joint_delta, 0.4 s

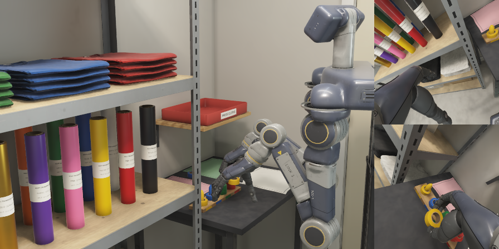R joints 24 0 -9 124 13 -89 -18, 402 -238 869, 0 0 -100, 99 12 -1, 39, tips 15 19 124, 23 72 125, 6 73 125, -10 43 56, -22 42 51. L joints -23 4 1 142 -14 -110 12, 334 140 946, 0 0 -100, -100 0 0, 96, tips 15 12 123, 21 -106 124, 4 -106 125, -13 -107 122, -28 -104 102. Torso joints 574. Base. Camera 116 1487 1490, 26 -94 -22, -97 -26 -2

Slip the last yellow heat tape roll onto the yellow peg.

R414621438384410522680485t501517497i499492498m500492498r500500500l501499501 L500500500501500500500500 B500500500
